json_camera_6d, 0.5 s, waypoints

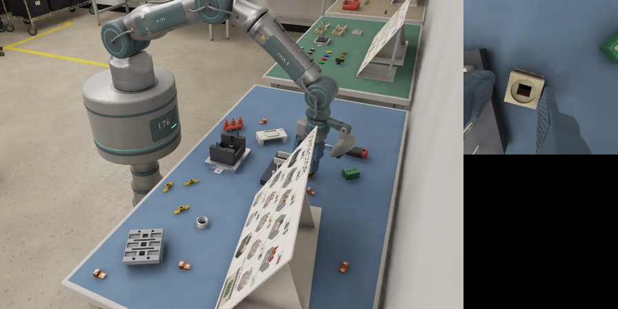R 249 38 1144, 3 83 56, 68 40 -62, 54. Base. Camera 732, -2 -82 -57
{"arm": {"position": [0.249, 0.038, 1.144], "rotation": [0.737, -0.396, 0.547, 0.675, 0.402, -0.619], "gripper": 0.054}, "base": [0.000, 0.000, 0.000]}

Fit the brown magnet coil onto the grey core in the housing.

{"arm": {"position": [0.249, 0.052, 1.154], "rotation": [0.742, -0.400, 0.538, 0.670, 0.404, -0.623], "gripper": 0.054}, "base": [0.000, 0.000, 0.000]}
